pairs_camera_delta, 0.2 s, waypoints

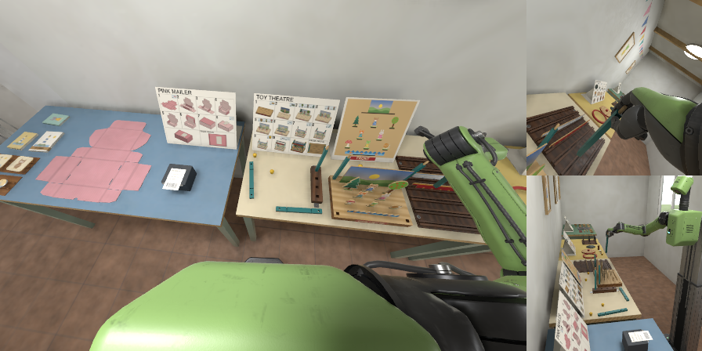R 578 -35 507, 46 42 79, 87 -40 -29, 14, tips 20 62 114, 22 83 126, 4 98 125, -9 33 67. Base. Camera 1607, 0 -51 -86

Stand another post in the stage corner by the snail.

position x=-1 y=-1 z=+0 grip=-14 thumb thumb_x=+3 thumb_y=+13 thumb_z=-10 index index_x=-1 index_y=-12 index_z=-1 middle middle_x=+0 middle_y=+1 middle_z=+0 ring ring_x=+0 ring_y=+0 ring_z=+0 | base forward=+0 left=+0 turn_left=-3.4
